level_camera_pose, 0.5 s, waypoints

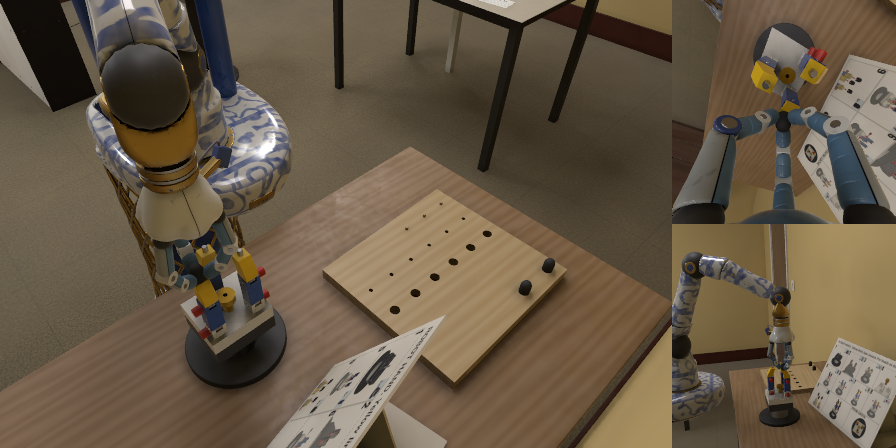R -182 483 402, -3 100 -2, 61 1 -79, 14, tips 0 -15 146, 12 7 145, -14 7 146. Base. Camera 704, -1 71 71, 100 2 0
R455621351497600498561501421014t500500500i500500500m500500500 B500500500

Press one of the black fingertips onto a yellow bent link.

R455620351497600498561501421030t500491500i508505500m493505500
